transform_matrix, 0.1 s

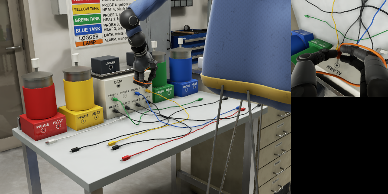R 781 -378 160, 13 -44 -89, 7 90 -44, 5, tips 0 -16 159, 15 11 159, -15 12 160. Base. Camera -270 896 575, 62 -73 -28, -77 -64 -3
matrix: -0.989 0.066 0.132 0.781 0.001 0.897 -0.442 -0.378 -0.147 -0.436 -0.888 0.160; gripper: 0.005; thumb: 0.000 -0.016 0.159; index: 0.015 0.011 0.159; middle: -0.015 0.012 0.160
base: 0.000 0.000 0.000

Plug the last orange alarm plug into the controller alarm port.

matrix: -0.988 0.069 0.140 0.786 0.000 0.897 -0.442 -0.378 -0.156 -0.436 -0.886 0.161; gripper: 0.000; thumb: 0.000 -0.009 0.154; index: 0.015 0.007 0.157; middle: -0.015 0.007 0.157
